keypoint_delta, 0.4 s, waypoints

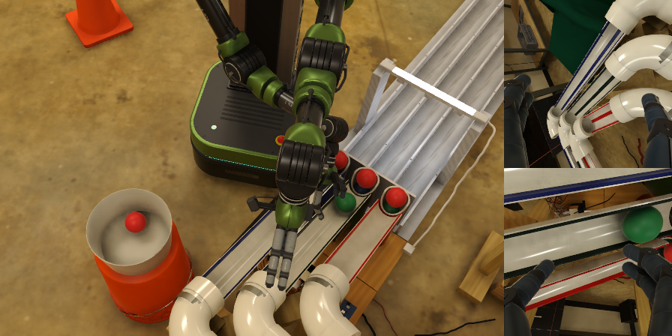R 260 1297 686, 27 91 -32, 62 9 78, 81, tips 0 -50 146, 12 49 147, -12 49 146. L 77 934 359, -15 72 -68, 15 70 70, 126, tips 0 75 145, 12 -74 147, -12 -74 147. Camera 1831, 2 85 53, 100 -2 0

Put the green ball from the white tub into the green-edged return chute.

R490430512497499497503500504t500500500i500501500m500501500 L500500500
